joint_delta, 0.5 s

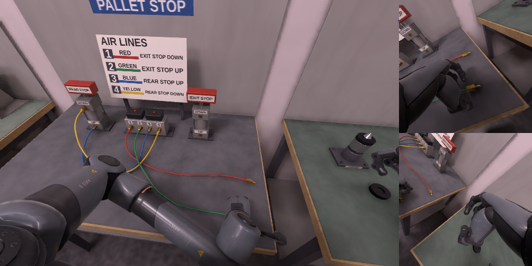R joints 6 39 28 138 66 -109 -1, 432 -346 269, 0 0 -100, 90 44 0, 15, tips 17 24 108, 26 68 109, 6 44 75, -13 40 67. L joints 50 30 -96 123 7 -93 124, 373 -66 20, 2 -19 -98, -98 -18 2, 14, tips 17 -25 108, 26 -67 109, 6 -44 75, -13 -40 67. Torso joints 708. Base. Head 14 44. Camera 130 19 617, 70 17 -69, 24 -97 0

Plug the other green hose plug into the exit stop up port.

R500500500500500500500501t500500500i500500500m500500500r500500500 L489497483468479536498499t500500500i500500500m500500500r500500500 B500500500 E499500
